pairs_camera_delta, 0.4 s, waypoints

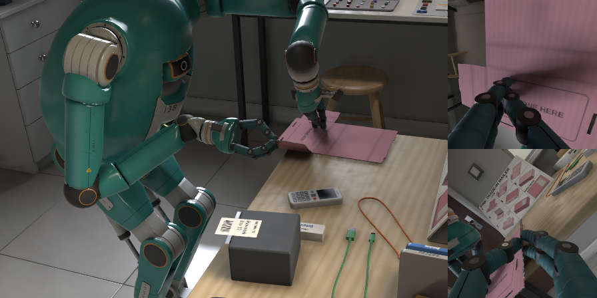R 113 -18 1477, 89 15 -42, -25 95 -18, 0, tips 0 -8 145, 12 6 146, -12 7 146. L 235 -55 1572, 25 67 70, -35 73 -58, 0, tips 0 -22 143, 12 -23 157, -12 -24 157. Base. Camera 725, -8 -88 -47

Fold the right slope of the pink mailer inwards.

R: position x=+1 y=-2 z=+1 rotation rx=-2.0 ry=-0.3 rz=+0.9 thumb thumb_x=+0 thumb_y=+9 thumb_z=-5 index index_x=+0 index_y=-7 index_z=-3 middle middle_x=+0 middle_y=-8 middle_z=-3 | L: position x=+0 y=+3 z=+3 rotation rx=-0.3 ry=-0.2 rz=+0.3 thumb thumb_x=+0 thumb_y=-15 thumb_z=-10 index index_x=+0 index_y=+13 index_z=-2 middle middle_x=+0 middle_y=+9 middle_z=-1 | base forward=+0 left=+0 turn_left=+0.0
